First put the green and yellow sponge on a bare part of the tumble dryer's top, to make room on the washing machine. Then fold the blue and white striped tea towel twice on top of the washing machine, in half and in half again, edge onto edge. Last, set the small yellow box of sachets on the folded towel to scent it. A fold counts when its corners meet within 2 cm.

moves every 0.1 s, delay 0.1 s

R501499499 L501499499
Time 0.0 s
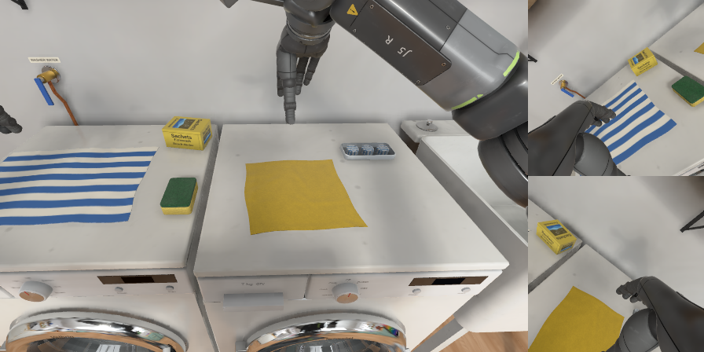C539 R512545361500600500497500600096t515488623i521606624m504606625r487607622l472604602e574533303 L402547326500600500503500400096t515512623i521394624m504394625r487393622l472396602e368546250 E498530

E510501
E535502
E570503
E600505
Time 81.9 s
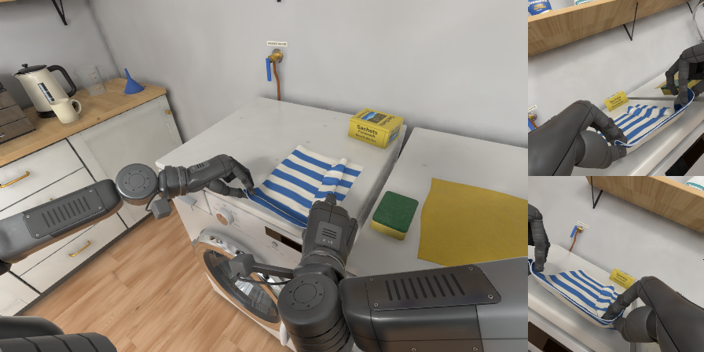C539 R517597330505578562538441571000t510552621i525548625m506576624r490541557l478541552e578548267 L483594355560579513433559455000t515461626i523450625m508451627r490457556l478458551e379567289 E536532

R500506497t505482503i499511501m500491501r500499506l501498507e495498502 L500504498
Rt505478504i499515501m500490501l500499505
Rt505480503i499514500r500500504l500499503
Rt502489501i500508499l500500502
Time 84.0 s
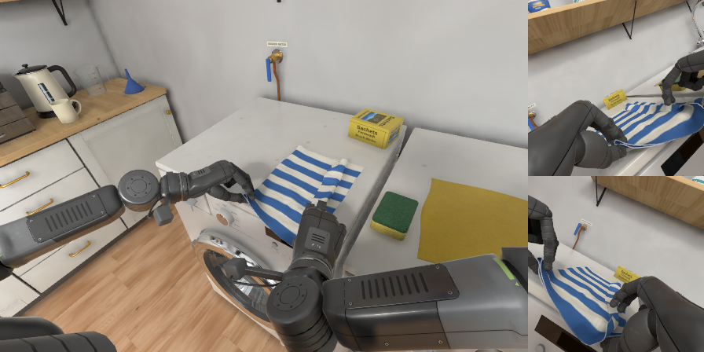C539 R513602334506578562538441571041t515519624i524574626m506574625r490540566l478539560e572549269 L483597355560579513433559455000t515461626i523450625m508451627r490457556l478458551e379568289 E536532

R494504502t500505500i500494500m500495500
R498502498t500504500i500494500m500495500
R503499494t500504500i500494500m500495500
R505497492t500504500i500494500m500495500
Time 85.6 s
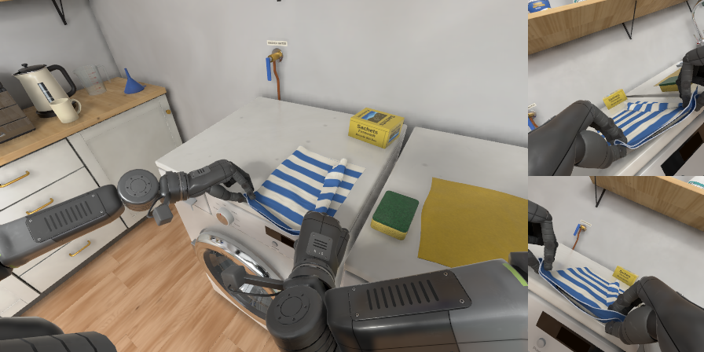C539 R514600329506578562538441571000t515538626i525550625m507551627r490540566l478539560e574548268 L483596355560579513433559455000t515461626i523450625m508451627r490457556l478458551e379568288 E536532

R502492501t502518493i496492497m499491495r500500497l501500497e503501499 L500497499
R503486503t502522491i496489496m499489494e507502497 L501495500
R504481504r500500497l501500497e507503497 L502489501
R505479504r499500497l501500497e507503497 L503484502
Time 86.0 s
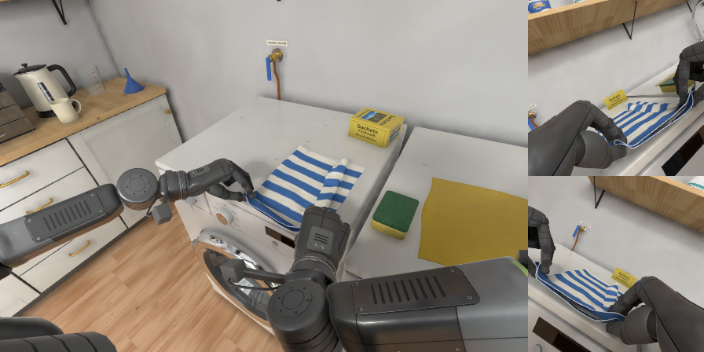C539 R514597330506578562538441571000t514539625i524550626m507551626r491540564l479539557e576549268 L483596355560579513433559455000t515461626i523450625m508451627r490457556l478458551e379567289 E536532

R504482504e508504497 L503483501
R504484504r500500497l500500498e506503497 L503484501
R503490502l500500498e503502499 L502490500
R501496500r500501497l500500498
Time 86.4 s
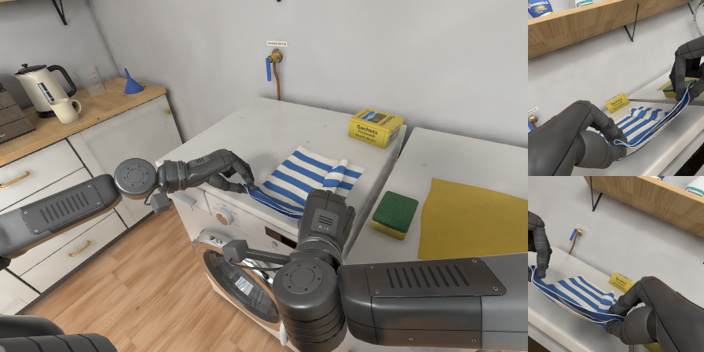C539 R516590332506578562538441571000t514539625i524550626m507551626r490540561l479539555e579550266 L484590356560579513433559455000t515461626i523450625m508451627r490457556l478458551e379565290 E536532

Rl500501498
Rr500501498
Rr500501498l500501499
Rl500501499
R501497500r499501499 L501497500
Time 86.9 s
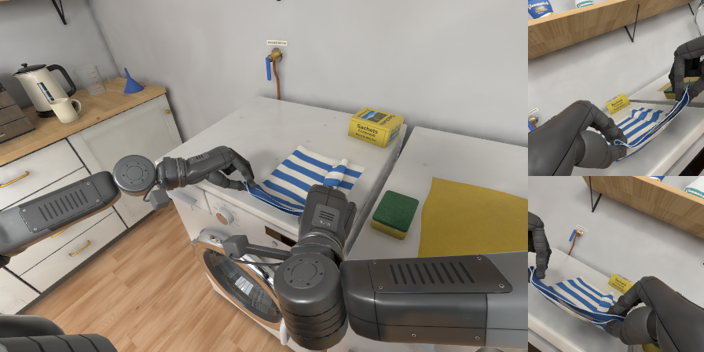C539 R516588332506578562538441571000t514539625i524550626m507551626r490542557l479540552e580550266 L484589356560579513433559455000t515461626i523450625m508451627r490457556l478458551e379565290 E536532

R504489504499499501500r499501499l500501499e505501497 L504489504499500501500
R508479509498499503500e509497495 L507478510497499502500
R514469515496499505500 L512467515495498503500
R516462519495498505500r500501500 L514461519494497504500
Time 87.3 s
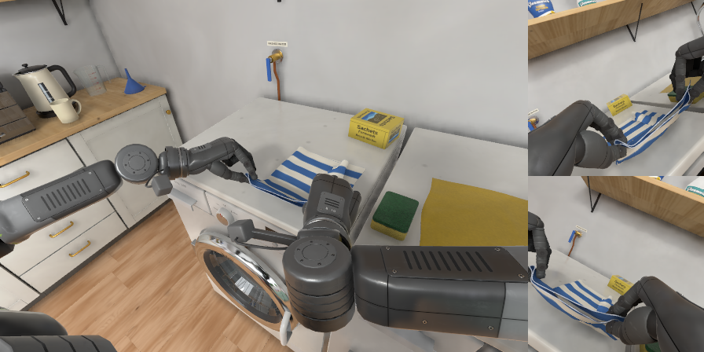C539 R518583335503580560539444573000t514539625i524550626m507551626r490542556l478541551e582550265 L486583359559580512432556452000t515461626i523450625m508451627r490457556l478458551e380562294 E536532

R518456521496498506500 L515457521494497504500
R517456521496498506500 L515456522494497504500
R518456522495498506500 L516455523494497504500
R518457522495499506500 L516457523494497503500
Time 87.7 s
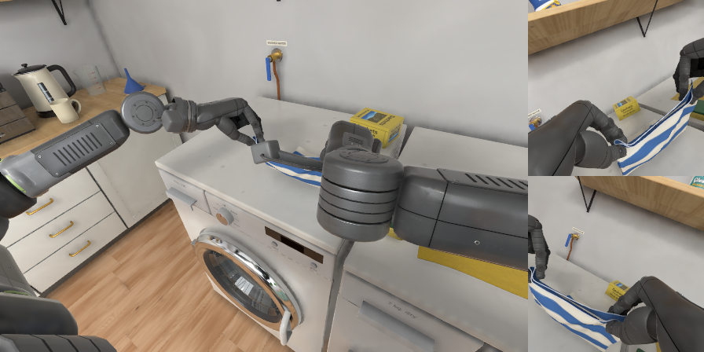C539 R525566344495584554541453578000t514539625i524550626m507551626r490543556l478542551e587541261 L491566369553584506431547445000t515461626i523450625m508450627r490457556l478458551e387555306 E536532

R518460521496499505500 L517460522494497503500
R517464521497499504500 L516464521495497503500
R517466521498499503500 L516466521496498502500
R517468521498500503500 L516468522496498502500e530478521
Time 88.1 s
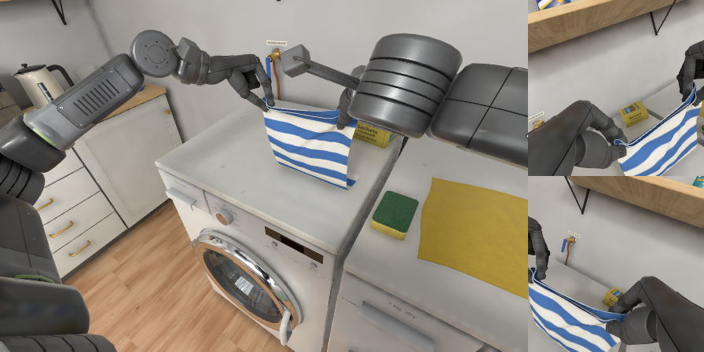C539 R532551354488587548543461581000t514539625i524550626m507551626r490543556l478542551e587534259 L498551378549587501432539438000t515461626i523450625m508450627r490457556l478458551e398547318 E536532

R517469521498500503500 L517468522496498502500e532474519
R518469522498499503500e486482502 L517468522496498502500
R518470521498499503500 L517469521496498502500
R517469520498500503500e478472499 L516469521496497502500
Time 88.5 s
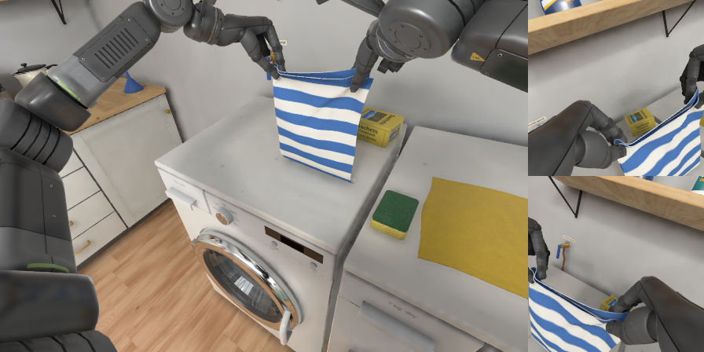C539 R539538363483588545544466583000t514539625i524550626m507551626r490543556l478542551e583529259 L505538388547588496432533434000t515461626i523450625m508450627r490457556l478458551e411537326 E536532

R514476516e479476499 L513476516496498502500
R510479511500500501500e482483500 L509481511498499501500
R505490505e489495502 L505489505499499501500
Re494498502
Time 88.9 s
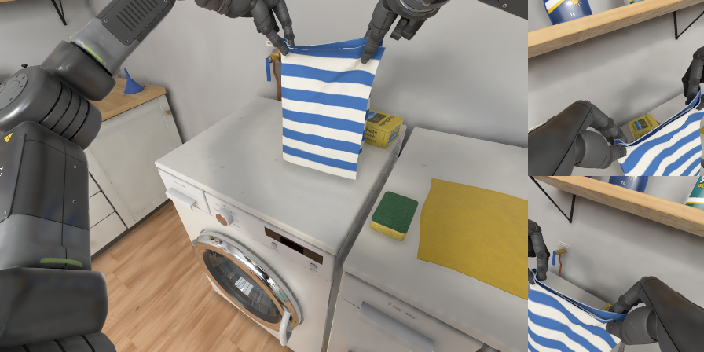C539 R543530370481588543545469584000t514539625i524550626m507551626r490543556l478542551e575520259 L510530394545589493433528431000t515461626i523450625m508450627r490457556l478458551e424529330 E536532

hold
hold
hold
hold
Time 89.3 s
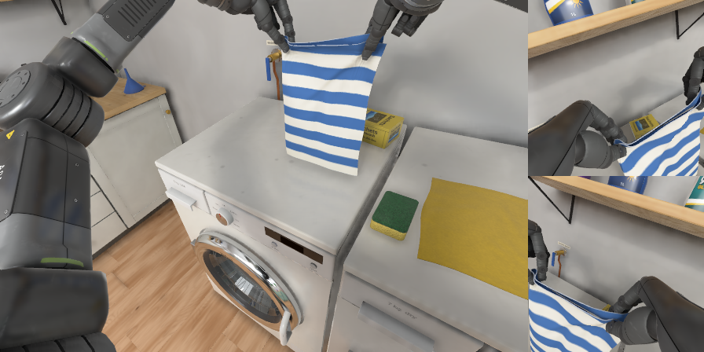C539 R544529370481588543545469584000t514539625i524550626m507551626r490543556l478542551e574519259 L510529395545589493433528431000t515461626i523450625m508450627r490457556l478458551e426528330 E536532

hold
hold
hold
hold
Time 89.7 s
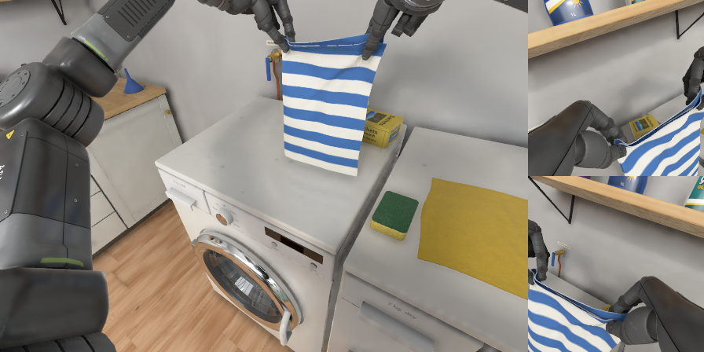C539 R544529370481588543545469584000t514539625i524550626m507551626r490543556l478542551e574519259 L510529395545589493433528431000t515461626i523450625m508450627r490457556l478458551e426528330 E536532

hold
hold
hold
hold
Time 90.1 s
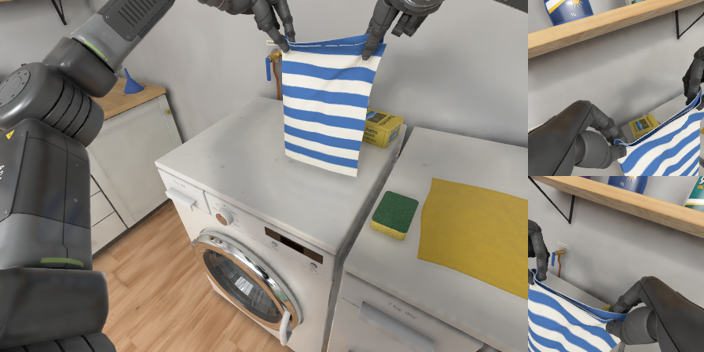C539 R544529370481588543545469584000t514539625i524550626m507551626r490543556l478542551e574519259 L510529395545589493433528431000t515461626i523450625m508450627r490457556l478458551e426528330 E536532

hold
hold
hold
hold
hold
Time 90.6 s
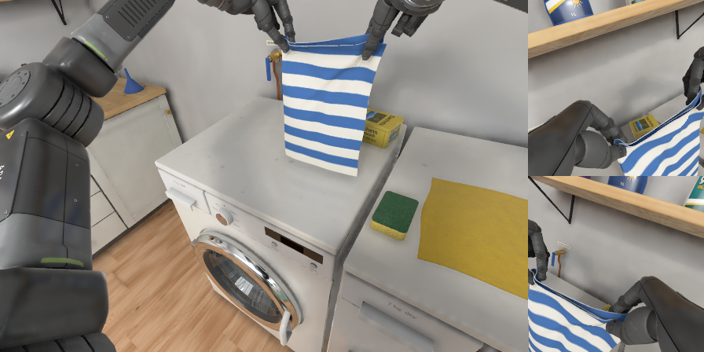C539 R544529370481588543545469584000t514539625i524550626m507551626r490543556l478542551e574519259 L510529395545589493433528431000t515461626i523450625m508450627r490457556l478458551e426528330 E536532

hold
R495504491 L495504491
R489510483 L489510484
R485515477 L484515478
R483517475 L482517475
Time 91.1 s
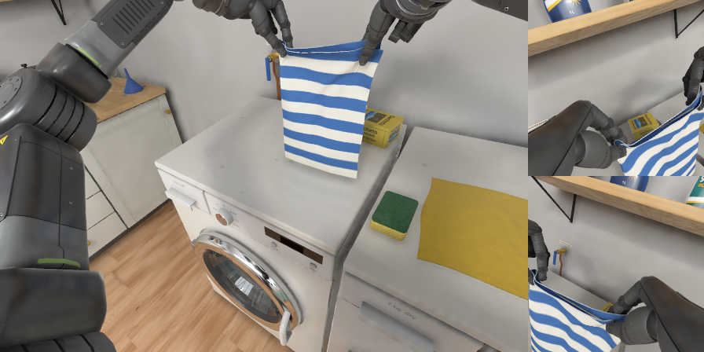C539 R541531367481588543545469584000t514539625i524550626m507551626r490543556l478542551e577519258 L508531392545589493433528431000t515461626i523450625m508450627r490457556l478458551e421530329 E536532

R483519475 L482519475
R484521476 L483521476
R485524479498501501500 L486523478
R486526480497501501500 L487526480499501501500
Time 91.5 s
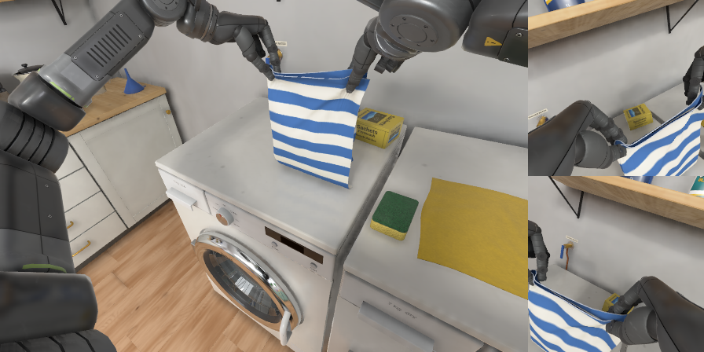C539 R534540358481588544545468584000t514539625i524550626m507551626r490543556l478542551e583519255 L501540382545589493433528431000t515461626i523450625m508450627r490457556l478458551e409538324 E536532

R487527481496501500500 L488528481498501501500
R488528482497501500500 L488528482498500501500
R489528483497502500500 L488528483
R489527483497502500500 L489527483499500501500
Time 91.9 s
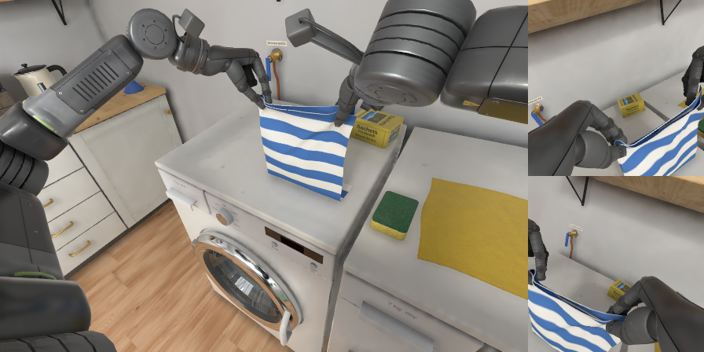C539 R529552350481590540547472584000t514539625i524550626m507551626r490543556l478542551e584521255 L495552375544589491433526431000t515461626i523450625m508450627r490457556l478458551e400545319 E536532

R491523485497501500500 L491523486
R493517489498501500500 L493517489499500501500
R497509494 L497509493
R499502497
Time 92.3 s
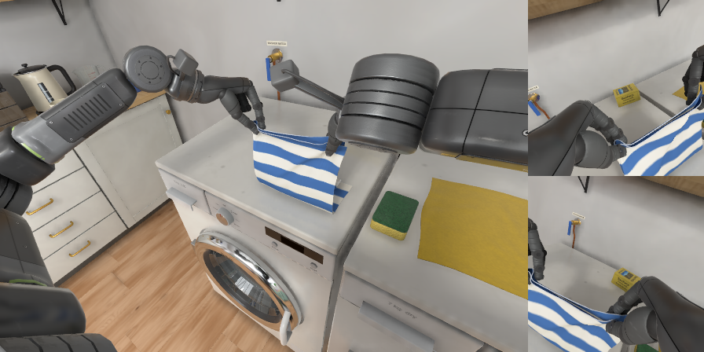C539 R525562345482591537549475584000t514539625i524550626m507551626r490543556l478542551e585523256 L491562369543590491433525430000t515461626i523450625m508450627r490457556l478458551e394550314 E536532

R500499498
hold
hold
hold
